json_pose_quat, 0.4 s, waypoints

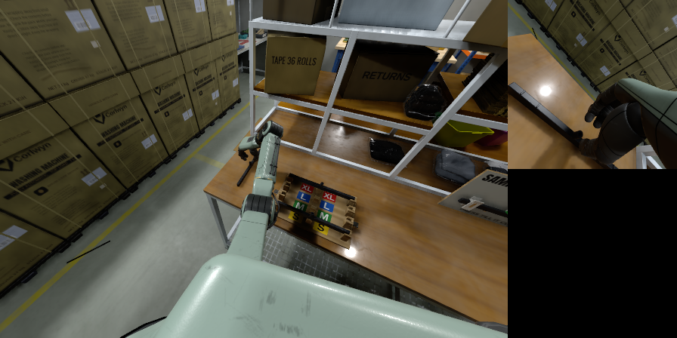R 250 -721 69, -4 -20 -98, 99 -16 -1, 30, tips 19 31 149, 31 81 150, 8 81 150, -13 49 80. Base. Head -75 48. Camera 52 -77 724, 18 -65 -74, -96 -26 0
{"arm": {"position": [0.250, -0.721, 0.069], "rotation": [0.064, 0.759, 0.643, -0.080], "gripper": 0.030, "thumb": [0.019, 0.031, 0.149], "index": [0.031, 0.081, 0.150], "middle": [0.008, 0.081, 0.150], "ring": [-0.013, 0.049, 0.080]}, "base": [0.000, 0.000, 0.000], "head": [-1.304, 0.834]}

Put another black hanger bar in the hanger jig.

{"arm": {"position": [0.250, -0.720, 0.060], "rotation": [0.068, 0.759, 0.642, -0.079], "ring": [-0.013, 0.049, 0.079]}}
